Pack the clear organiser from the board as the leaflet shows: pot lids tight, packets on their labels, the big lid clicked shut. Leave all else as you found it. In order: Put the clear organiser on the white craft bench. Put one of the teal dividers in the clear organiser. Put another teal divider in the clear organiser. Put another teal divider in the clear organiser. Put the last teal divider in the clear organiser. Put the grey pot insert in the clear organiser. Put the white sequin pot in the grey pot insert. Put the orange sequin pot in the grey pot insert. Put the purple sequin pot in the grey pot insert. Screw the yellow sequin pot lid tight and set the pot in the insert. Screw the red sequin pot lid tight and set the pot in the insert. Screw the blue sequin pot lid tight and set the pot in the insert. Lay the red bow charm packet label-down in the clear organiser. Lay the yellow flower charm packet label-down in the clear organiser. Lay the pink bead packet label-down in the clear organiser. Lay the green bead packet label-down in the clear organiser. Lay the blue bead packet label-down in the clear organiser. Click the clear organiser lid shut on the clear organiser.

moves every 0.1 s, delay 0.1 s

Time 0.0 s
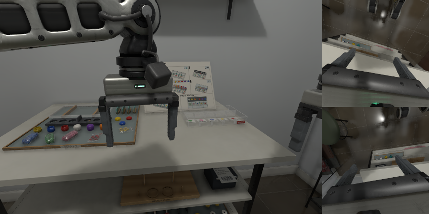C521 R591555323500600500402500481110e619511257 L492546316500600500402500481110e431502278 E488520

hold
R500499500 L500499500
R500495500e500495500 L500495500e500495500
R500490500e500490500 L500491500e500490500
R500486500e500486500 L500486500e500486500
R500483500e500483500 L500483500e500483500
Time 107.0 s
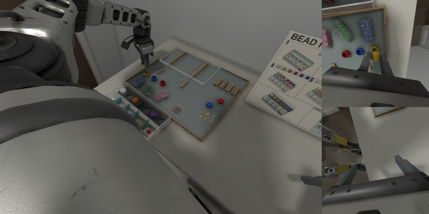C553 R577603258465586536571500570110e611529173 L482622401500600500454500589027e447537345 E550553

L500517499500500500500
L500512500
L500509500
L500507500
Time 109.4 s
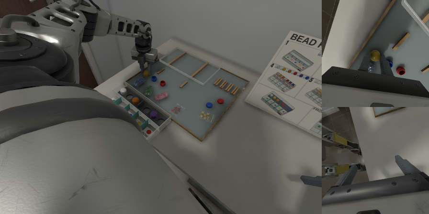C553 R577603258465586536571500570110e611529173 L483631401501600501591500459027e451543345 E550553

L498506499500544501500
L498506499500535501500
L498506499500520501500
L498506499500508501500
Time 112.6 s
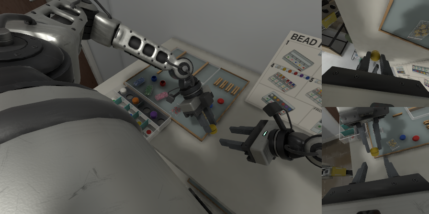C553 R551609301451572549571501570048e606543213 L542613310549571450562511577027e451541345 E550553

R487519515
R490516511
R494510506
hold
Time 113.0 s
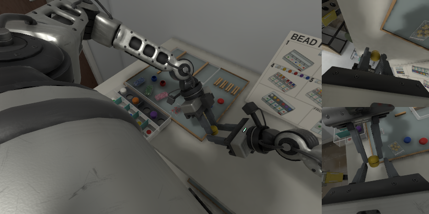C553 R544618309450571550571501570048e601550221 L543613309550571450561513578027e452541345 E550553

hold
hold
R501500500500500500460
R500500500500500500460
R500500500500500500460
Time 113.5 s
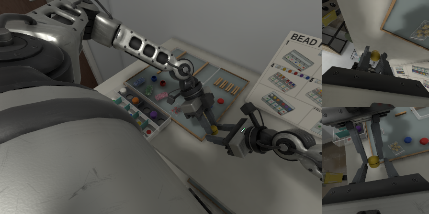C553 R544618309450571550571500570043e600550222 L543613309550571450561513578027e452541345 E550553

R500500500500500500490
R501500500500500500490
R501500500500500500490
L500500500503506496500
L499500500511516489500
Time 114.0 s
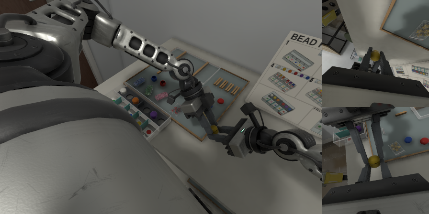C553 R543618309450571550571500570027e600550222 L543613309550571450562512578027e452541345 E550553

L499500500518526482500
L499500500523533477500
L499500500526537474500
L499500499527538473500
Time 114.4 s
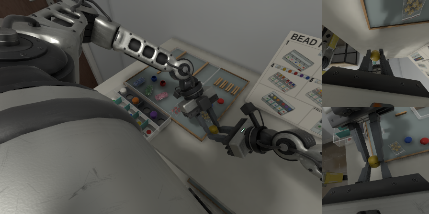C553 R543618309450571550571501570027e600550222 L543613309550570450583479552027e451543345 E550553

L499500499528538473500
R501500501 L499500499528538474500
L499500500527539474500
L499500499527539473500
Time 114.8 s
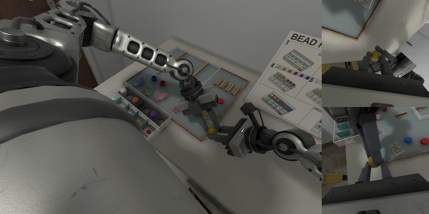C553 R543618309450570550571500571027e600550222 L543613309550571450572434478027e450546344 E550553

L499501499527538473500e499502499
L499500499528538473500
L499500500528539473500
R502500500500501500500 L498501500527539474500
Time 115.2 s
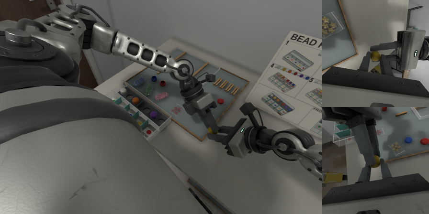C553 R543618309450571550571500571027e600551222 L543613309550570450514436424027e449547343 E550553

L498501500527538474500
L499501500528538473500
L499501500528538473500
L498501500527538473500
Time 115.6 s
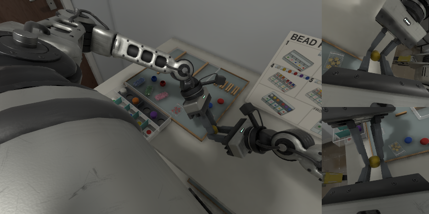C553 R543618309450571550571500570027e600550222 L543613309550570450448478417027e448549343 E550553

R501499500 L498500501528538473500
L498500501528539473500
L499500499528540473500e500501500
L500500499528540472500
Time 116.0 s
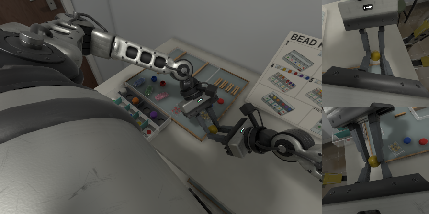C553 R543618309451571551572499570028e600550222 L543613309550570450414532460027e447551342 E550553

L500500500528539472500
L499500500528539473500
L499500499526536475500
L500500500522531478500
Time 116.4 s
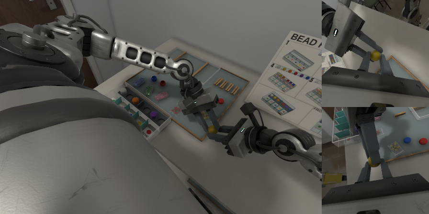C553 R544618309451571551572500570027e601550222 L543613309550571449432568527027e447552341 E550553

L500500500516522484500
hold
L499500500503504498500
hold
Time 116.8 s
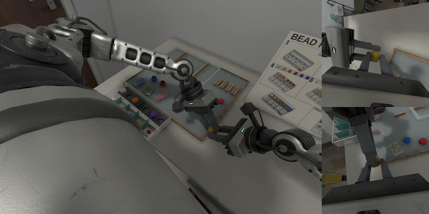C553 R544618309451571551572499570028e600550222 L543613309550570450454571554027e447553341 E550553

hold
R500500499499499500520
hold
hold
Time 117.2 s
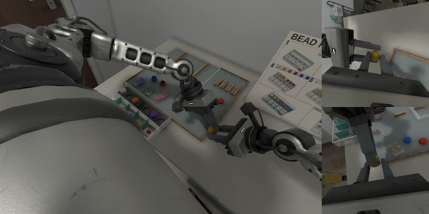C553 R544618309451571551572500570033e600550222 L543613309550571450455571554027e447553341 E550553

R499500500500500501500
R502496497
R508488492
R514482484 L495498504500498501500
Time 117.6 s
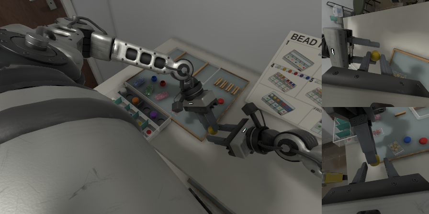C553 R545617308450571551571500570048e601550221 L543613309549571449455570555027e447553341 E550553

R519481477499500499500 L485495511499496504500
R522483469497500497500 L473496520499492510500
R524488462495500496500 L461501528499486516500
R526492458495500495500e513480464 L454505532499482520500
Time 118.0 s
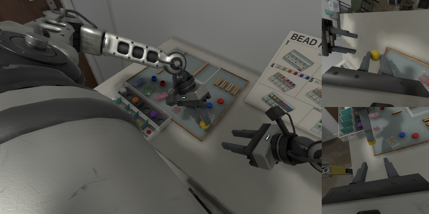C553 R553609297453573549572500570048e607543211 L534612316546575453443566550027e442549341 E550553

R526494456495499495500e511480461 L452506532500481521500
R526494456494499495500e508481461 L452505533501480520500
R527495456494500495500 L451505533502479519500
R527494456494500495500 L451505533502478518500
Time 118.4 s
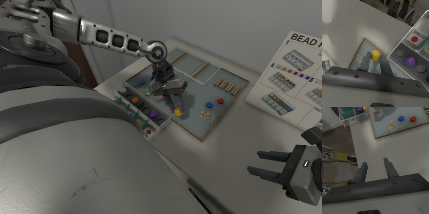C553 R564606278458580543572500570048e612534195 L513614330534588466415544528027e431539338 E550553

R526494456494499495500 L451506533503478517500
R522495462495499496500 L451505534504478516500
R516497472496500497500 L451505534505477515500
R510498483 L452505533506477515500
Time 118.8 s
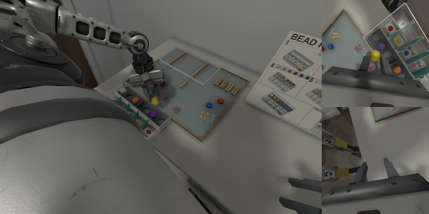C553 R575603261464586537571500570048e611530177 L492616345520596480402520498027e422531333 E550553

R505500493499500499500 L454506532507478514500
L456507531507479512500
L458509529507479510500
L468513522506484507500
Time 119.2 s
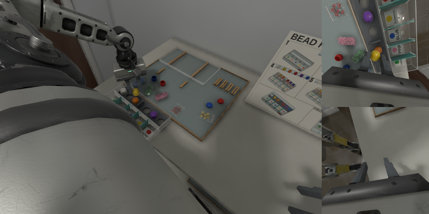C553 R576603258465586536571500570048e611529172 L472619358505600494406503467027e418526330 E550553

R500500500 L482518512504491504500
L493516505502497502500
L498508502501499501500
hold
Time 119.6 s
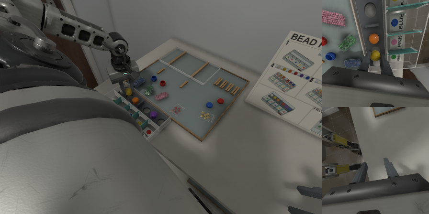C553 R576603258465587536571500570048e611529172 L465625363500600500410500456027e418526330 E550553

hold
L500505498
L500511497
L500513498
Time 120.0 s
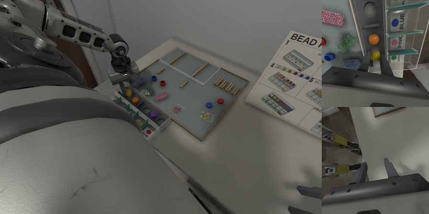C553 R576603258465587536571500570048e611529172 L465627363500600500410500455027e419527330 E550553

L500511500
L500508500
L500506499
L500503500
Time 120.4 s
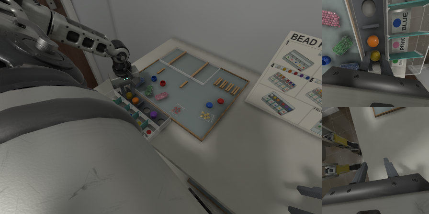C553 R576603258465587536571500570048e611529172 L465631363500600500410500455027e420529331 E550553

hold
hold
L500501500500500500512
hold
hold
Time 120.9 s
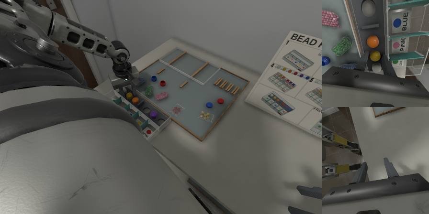C553 R576603258465587536571500570048e611529172 L465632363500600500410500455039e420530332 E550553

hold
L500494500
L500484500
L506477500500496500500
L515477499500490500500
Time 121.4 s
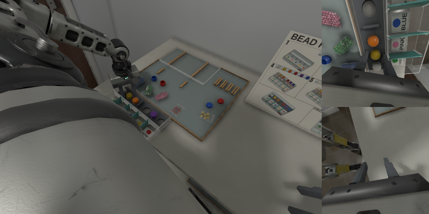C553 R576603258465587536571500570048e611529172 L465629363500600500411500455039e419528331 E550553

L528483499500481500500
L542490498500471500500
L550496497499465500500
L553498497499463500500e528525518
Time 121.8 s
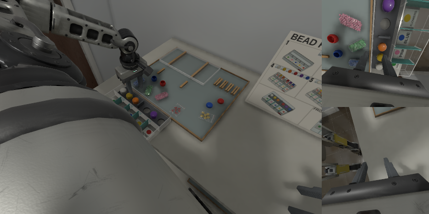C553 R577603258465587536571500570048e611529172 L477621362500600500426500433039e422530333 E550553

L554499497500462500500e534524518
L555499498500462500500
L555500497500462500500
L555500498500461500500
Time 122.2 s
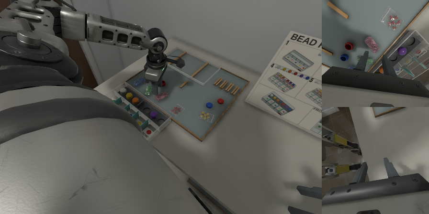C553 R577603258465587536571500570048e611529172 L500621361500600500473500404039e436541340 E550553

L555500498500461500500
L554500497500461500500
L554500497500461500500
L555499497500461500500
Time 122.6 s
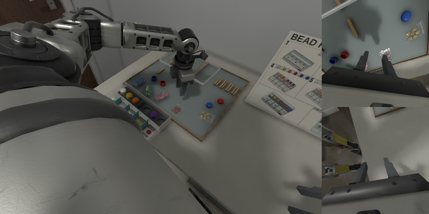C553 R576603258465587536571500570048e611529172 L524621359500600500530500405039e455551344 E550553

L555500497500462500500
L554501497501463499500e552506494
L551502498501464500500
L549504498500466500500
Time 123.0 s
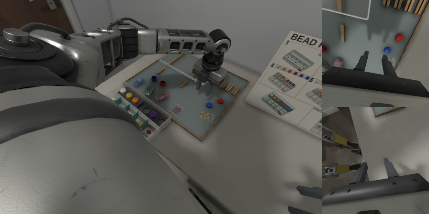C553 R576603258465587536571500570048e611529172 L548621358500600499577500436039e478555342 E550553

L541507498500471499500
L530510499501479499500
L517510500501487500500
hold
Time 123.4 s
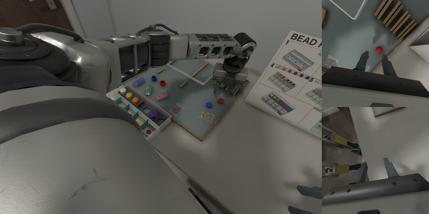C553 R576603258465587536571500570048e611529172 L565624357500600500597500474039e497557335 E550553

hold
hold
hold
L501508499
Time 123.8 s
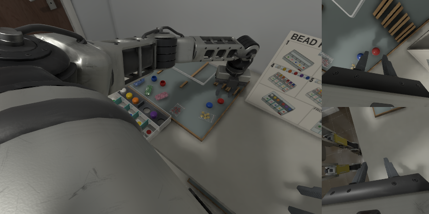C553 R577603258465587536571500570048e611529172 L567625357500600500598500479039e500557334 E550553

L502515498
L502518499
L501516500
L500513500
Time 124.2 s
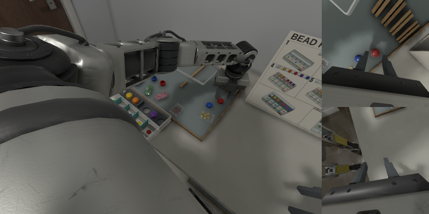C553 R576603258465587536571500570048e611529172 L567630357500600500598500478039e502559332 E550553

L500510500
hold
L500502500
L500500500
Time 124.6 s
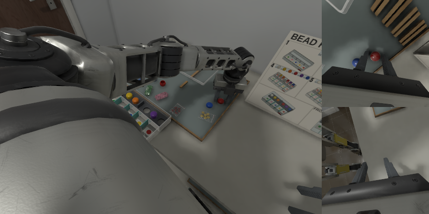C553 R576603258465587536571500570048e611529172 L567634356500600500598500478039e503560330 E550553

hold
L500500500500500500461
hold
hold
hold
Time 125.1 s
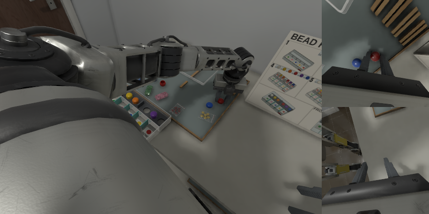C553 R576603258465587536571500570048e611529172 L567635356500600500598500478028e503560330 E550553

L500498500
L500490500
L499480500500499500500
L496472502500497500500
